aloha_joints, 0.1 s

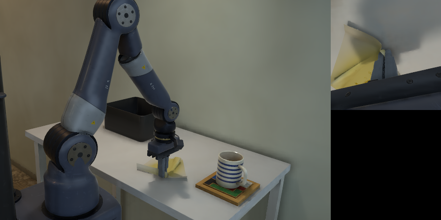R joints 11 27 116 0 37 80, 371 -62 17, 0 -1 -100, -100 1 0, 2. Torso joints 531. Base. Camera -377 -680 534, 74 61 -29, 65 -76 5
[0.193, 0.463, 2.024, -0.008, 0.652, 1.393, 0.01, 0.531, 0.000, 0.000, 0.000]

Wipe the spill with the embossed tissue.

[0.203, 0.460, 2.031, -0.010, 0.649, 1.385, 0.00, 0.531, 0.000, 0.000, 0.001]
